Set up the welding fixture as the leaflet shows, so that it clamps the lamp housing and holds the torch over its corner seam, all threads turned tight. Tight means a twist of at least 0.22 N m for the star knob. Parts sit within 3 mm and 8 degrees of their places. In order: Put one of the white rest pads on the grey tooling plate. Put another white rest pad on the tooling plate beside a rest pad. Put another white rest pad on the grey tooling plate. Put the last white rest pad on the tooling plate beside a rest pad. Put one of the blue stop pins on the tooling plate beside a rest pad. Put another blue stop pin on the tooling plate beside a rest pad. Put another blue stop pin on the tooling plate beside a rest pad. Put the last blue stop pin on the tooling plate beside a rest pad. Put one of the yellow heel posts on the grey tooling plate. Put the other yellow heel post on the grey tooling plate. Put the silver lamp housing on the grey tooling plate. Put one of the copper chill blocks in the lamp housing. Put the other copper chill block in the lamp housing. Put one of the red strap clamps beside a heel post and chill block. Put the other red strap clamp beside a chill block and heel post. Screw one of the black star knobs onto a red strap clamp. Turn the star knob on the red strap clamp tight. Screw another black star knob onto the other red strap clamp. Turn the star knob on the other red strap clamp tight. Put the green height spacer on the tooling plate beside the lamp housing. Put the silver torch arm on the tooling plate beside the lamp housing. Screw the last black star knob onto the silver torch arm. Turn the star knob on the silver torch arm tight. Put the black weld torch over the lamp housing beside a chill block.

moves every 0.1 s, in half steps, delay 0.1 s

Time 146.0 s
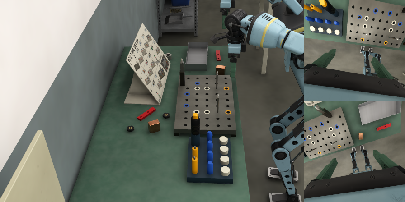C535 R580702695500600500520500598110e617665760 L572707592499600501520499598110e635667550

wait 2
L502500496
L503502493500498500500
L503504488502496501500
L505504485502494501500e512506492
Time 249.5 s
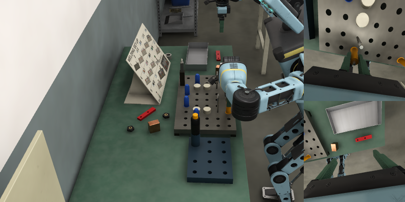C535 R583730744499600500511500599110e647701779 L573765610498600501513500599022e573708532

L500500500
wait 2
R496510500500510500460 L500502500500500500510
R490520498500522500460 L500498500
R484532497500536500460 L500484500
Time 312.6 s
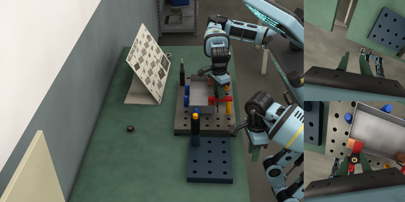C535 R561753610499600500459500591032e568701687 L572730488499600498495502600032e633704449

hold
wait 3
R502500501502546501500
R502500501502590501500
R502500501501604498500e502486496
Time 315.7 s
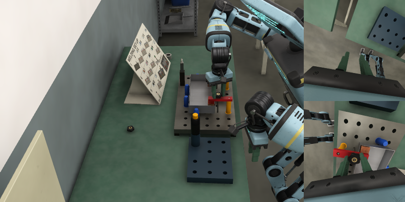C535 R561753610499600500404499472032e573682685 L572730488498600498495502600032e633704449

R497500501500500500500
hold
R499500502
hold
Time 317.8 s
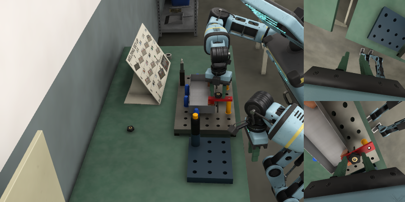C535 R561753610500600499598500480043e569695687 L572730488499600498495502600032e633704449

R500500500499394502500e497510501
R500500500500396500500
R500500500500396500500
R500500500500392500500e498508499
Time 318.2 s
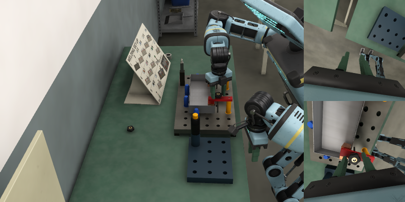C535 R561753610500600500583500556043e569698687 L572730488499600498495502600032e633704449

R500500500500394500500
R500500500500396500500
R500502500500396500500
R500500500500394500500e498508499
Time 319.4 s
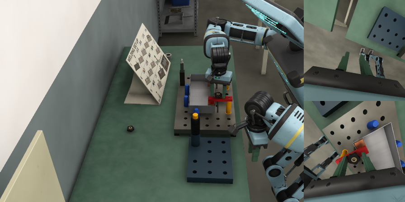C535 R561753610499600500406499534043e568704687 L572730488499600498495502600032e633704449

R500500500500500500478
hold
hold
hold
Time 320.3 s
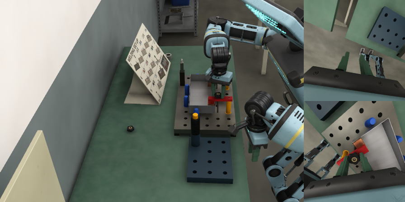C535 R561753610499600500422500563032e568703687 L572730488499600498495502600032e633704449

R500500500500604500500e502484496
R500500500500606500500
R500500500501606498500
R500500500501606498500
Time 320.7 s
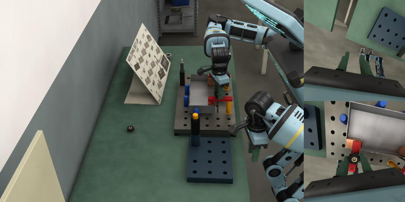C535 R561753610500600500491500600032e568701687 L572730488499600498495502600032e633705449

R500500500500606500500e502488496
R499500502500606500500
R499500502501606498500
R499500502501606498500e503484499
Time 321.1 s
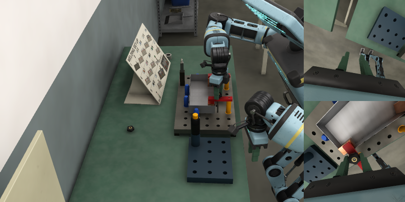C535 R561753610500600500558501581032e568699687 L572730488499600498495502600032e633704449

R500500500501606498500
R500500500501606498500
R499500502501604498500
R499500502501606498500e503484497
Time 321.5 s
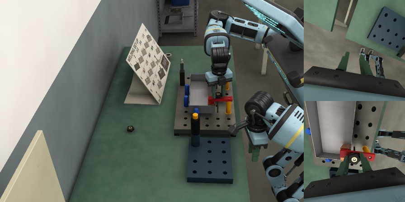C535 R561753610499600499600501505032e569696687 L572730488499600498495502600032e633704449

R499500502501608498500
R500500500501608498500
R500500500499604497500e504484500
R500500500499606497500
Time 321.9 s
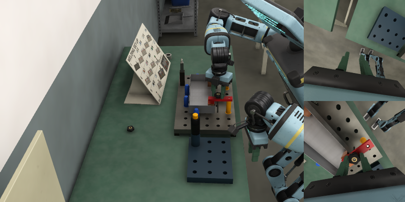C535 R561753610499600499572500431032e570692687 L572730488499600498495502600032e633704449

R500500500499606497500
R500500500498604499500
R500500500500606500500e504482500
R500500500500606500500
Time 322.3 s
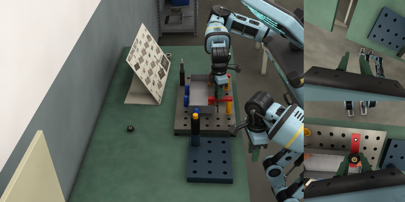C535 R561754610499600499500499400032e571689686 L572730488499600498495502600032e633704449

R500500500498604499500
R499500502498606499500e507480499
R499500502500606500500
R499500502500604500500
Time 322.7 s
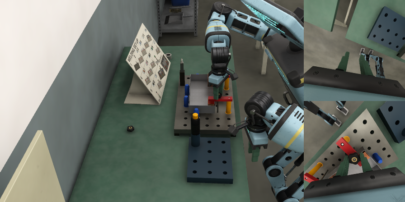C535 R561754610499600499428499431032e572685686 L572730488499600498495502600032e633704449

R497500501500598500510
R497500501500560500500
R500500500500522500500
hold
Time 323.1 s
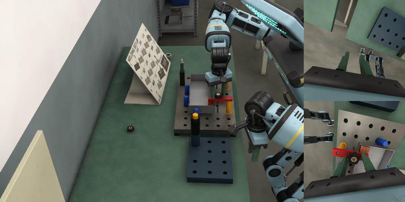C535 R561754610499600499404499472042e572683685 L572730488499600498495502600032e633704449

hold
hold
R500500500500454500500e499504502
R500500500500410500500
R500500500500394500500
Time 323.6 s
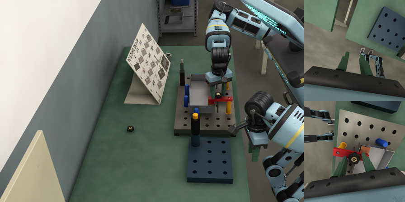C535 R561754610499600500413499450042e572684686 L572730488499600498495502600032e633705449

R500500500500394500500e496516505
R500500500499394502500
R500500500499394502500
R500500500500396500500
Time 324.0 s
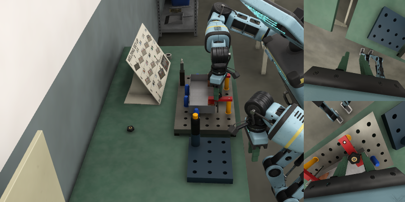C535 R561753610499600499476499403042e571689687 L572730488499600498495502600032e633705449

R500500500500394500500e496516500
R500502500500394500500
R501500498500396500500e497512503
R500500500500394500500
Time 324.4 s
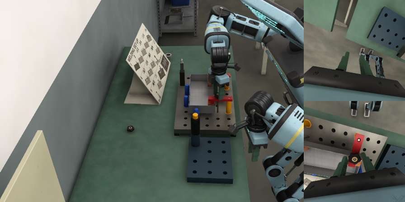C535 R561754610500600499554499416042e570692687 L572730488499600498495502600032e633704449

R500500500499394502500
R502502501500394500500e497512501
R500500500500396500500
R500500500500394500500
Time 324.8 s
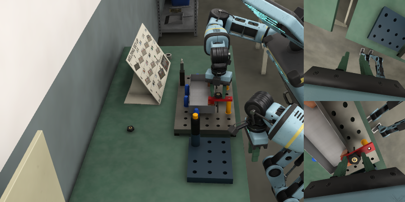C535 R561754610500600499596500471042e569694687 L572730488499600498495502600032e633704449

R500500500500394500500e497510501
R500500500500394500500
R500500500499394502500
R500500500500394500500
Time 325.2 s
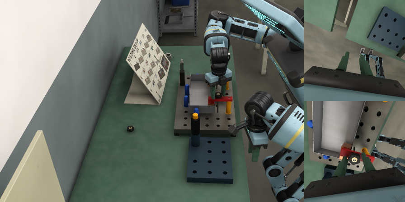C535 R561754610500600500582500558042e569698687 L572730488499600498495502600032e633704449

R500500500500396500500e498508499
R500500500500396500500
R500500500500392500500
R500500500500394500500e498508499
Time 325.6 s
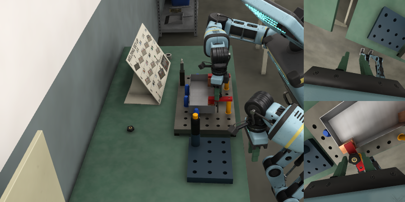C535 R561753610500600500515500599042e568701687 L572730488499600498495502600032e633704449

R500502500500394500500
R500500500500394500500
R500500500500394500500e499508502
R500500500500394500500
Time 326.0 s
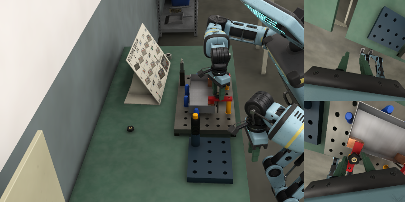C535 R561753610499600500439500579042e568703687 L572730488499600498495502600032e633704449

R500500500500402500500
R500500500499440502500
R500500500499478502500
hold
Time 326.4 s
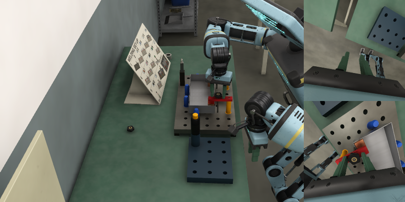C535 R561753610499600500406499533042e568704687 L572730488499600498495502600032e633704449

R500500500501500498478
hold
hold
hold
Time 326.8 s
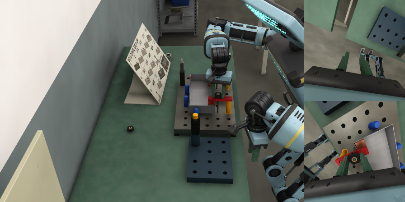C535 R561753610499600500406499533033e568704687 L572730488499600498495502600032e633704449

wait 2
R500500500500546500500e502488501
R500502500500590500500
R500502500500604500500
R500502500500606500500
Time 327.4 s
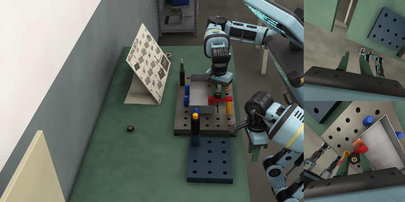C535 R561753610499600500428499570033e568703687 L572730488499600498495502600032e633704449

R500502500500606500500e502488501
R500500500500606500500
R500500500500606500500
R500500500501606498500e502486501
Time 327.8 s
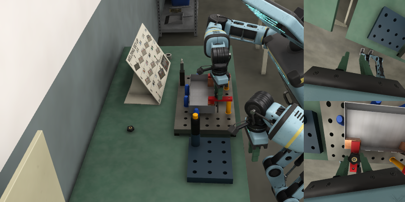C535 R561754610499600500491500600033e568701687 L572730488499600498495502600032e633704449

R499500502501604498500
R499500502500606500500
R499500502500606500500
R499500502500606500500e503486499
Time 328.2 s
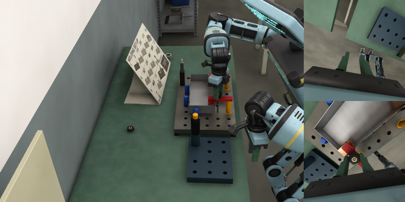C535 R561754610500600500573500569033e569698687 L572730488498600498495502600032e633704449

R499500502500606500500
R499500502501606498500
R499500502501606498500e503484497
R499500502501606498500
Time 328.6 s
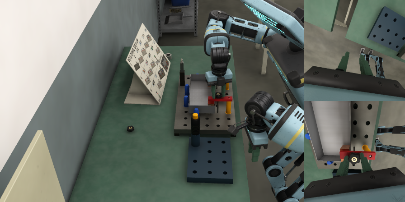C535 R561754610500600499600500495033e569695687 L572730488499600498495502600032e633704449

R499500502501606498500
R499500502501606498500
R499500502501606498500e504480500
R499500502499606497500
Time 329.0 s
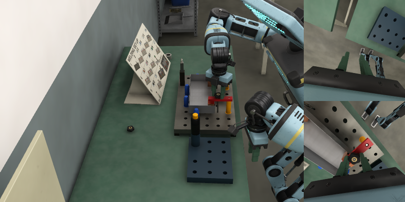C535 R561754610499600499565500424033e570692687 L572730488499600498495502600032e633704449

R500500500499606497500
R500500500499606497500
R500500500498606499500e505482498
R500500500500606500500
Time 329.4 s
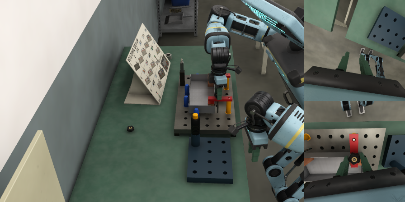C535 R561754610499600499490499400033e571688686 L572730488499600498495502600032e633704449

R500500500500606500500
R500500500500606500500
R500500500500604500500e507476494
R500500500500598500510
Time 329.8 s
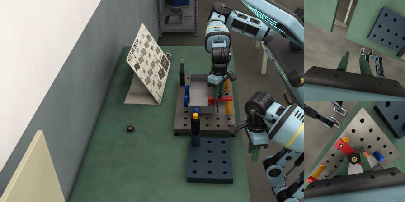C535 R561754610499600500421499438033e572684685 L572730488499600498495502600032e633704449

R500500500500562500500
hold
hold
hold
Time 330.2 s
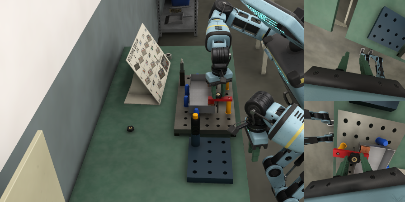C535 R561754610499600500404499471032e572683685 L572730488498600498495502600032e633704449

hold
hold
hold
R498500499500456500500
R500500500500412500500
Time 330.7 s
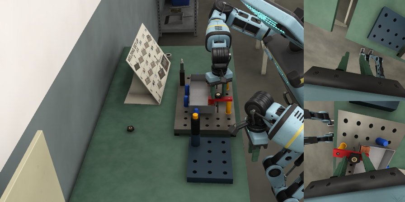C535 R561754610499600500404499471043e572683685 L572730488499600498495502600032e633704449

R500502500500396500500
R499500502500394500500e497516507
R499500502500396500500
R500500500500394500500
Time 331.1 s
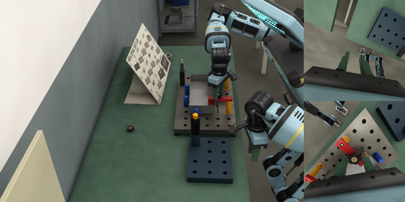C535 R561754610499600499457499410043e571688686 L572730488499600498495502600032e633704449

R501502498500394500500e497512503
R500500500499394502500
R500500500500394500500
R502500501500392500500
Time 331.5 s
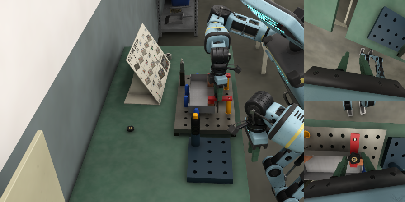C535 R561754610499600499536499407043e570692687 L572730488498600498495502600032e633704449

R500500500500396500500e497510501
R500500500500394500500
R501500498500394500500
R502502501500394500500
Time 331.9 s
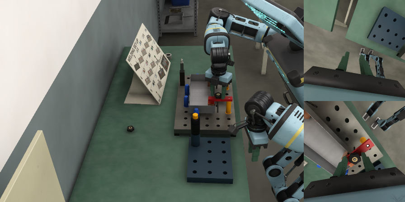C535 R561754610500600500592500461043e569695687 L572730488499600498495502600032e633704449

R500500500500394500500e497510501
R500500500500396500500
R500500500500394500500
R500500500500394500500e498510504
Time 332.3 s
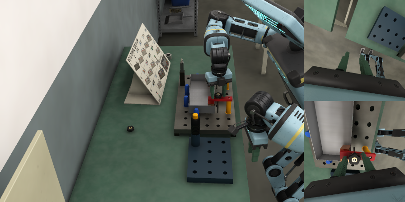C535 R561754610500600500592500540043e569698687 L572730488499600498495502600032e633704449

R500500500500394500500
R500500500500394500500
R500500500500394500500e498510499
R500500500500394500500
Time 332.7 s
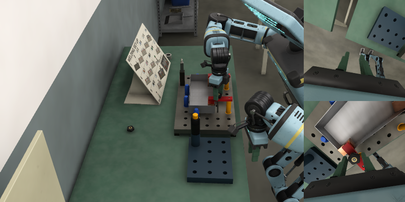C535 R561754610500600500544500590043e568700687 L572730488498600498495502600032e633704449

R500500500500394500500
R500502500500394500500e499506502
R500500500500394500500
R500500500500396500500
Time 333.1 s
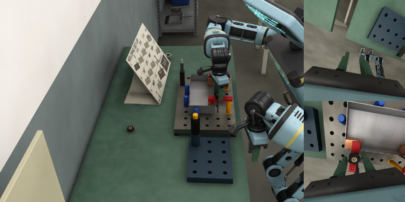C535 R561754610499600500456499590043e568702687 L572730488499600498495502600032e633705449

R500500500500394500500
R500500500500402500500e499506497
R498500499500438500500
R500500500500480500500
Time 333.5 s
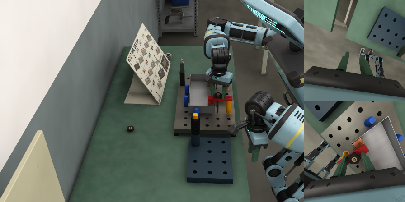C535 R561754610499600500407499537043e568704687 L572730488498600498495502600032e633704449

hold
R500500500500500500478
hold
hold
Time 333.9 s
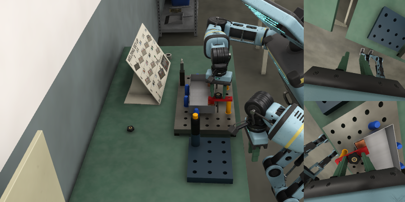C535 R561754610499600500406499533040e568704687 L572730488499600498495502600032e633704449

hold
hold
hold
R500500500500546500500
R500500500500590500500
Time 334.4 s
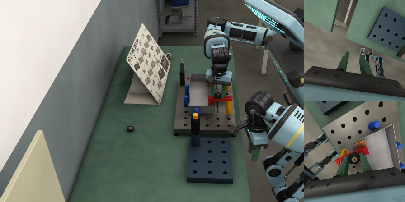C535 R561754610499600500411499546032e568704687 L572730488499600498495502600032e633704449

R500500500500604500500e502486501
R500500500500606500500
R500500500500606500500
R500500500500606500500
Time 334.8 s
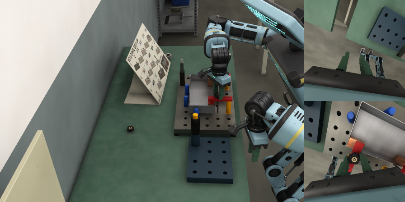C535 R561754610499600500471500596032e568702687 L572730488499600498495502600032e633705449

R500500500500606500500e502486496
R500500500500606500500
R499500502501606498500
R499500502501606498500e503488503
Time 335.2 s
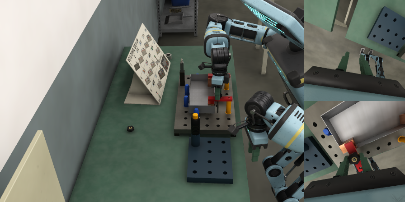C535 R561754610500600500549500587032e568700687 L572730488499600498495502600032e633704449

R499500502500606500500
R499500502500606500500
R499500502501606498500e502484501
R499500502501606498500
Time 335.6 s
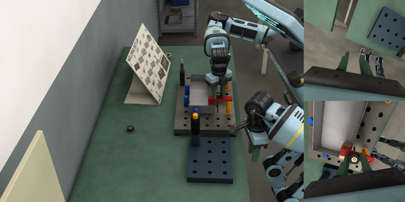C535 R561754610500600499594500534032e569698687 L572730488499600498495502600032e633704449

R499500502501606498500
R499500502501608498500
R499500502501606498500e503484497
R499500502501606498500
